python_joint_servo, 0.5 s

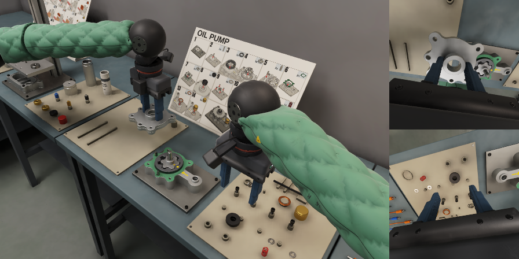R joints 98 52 -85 121 -81 96 -110, 645 -190 906, 0 0 -100, 0 100 0, 60. L joints 94 43 -81 111 96 -100 66, 711 139 919, 0 0 -100, -6 -100 0, 44. Torso joints 458. Base. Camera 251 -380 1388, 62 50 -61, 64 -77 3
right.servo_j([1.702, 0.900, -1.491, 2.112, -1.414, 1.683, -1.916])
right.gripper.move(0.060)
left.servo_j([1.642, 0.750, -1.412, 1.939, 1.683, -1.742, 1.145])
left.gripper.move(0.044)
torso.move(0.458)
base.move(0.000, 0.000, 0.000)

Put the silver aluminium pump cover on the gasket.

right.servo_j([1.701, 0.901, -1.492, 2.112, -1.415, 1.682, -1.916])
left.servo_j([1.641, 0.639, -1.406, 1.973, 1.693, -1.740, 1.332])
left.gripper.move(0.034)
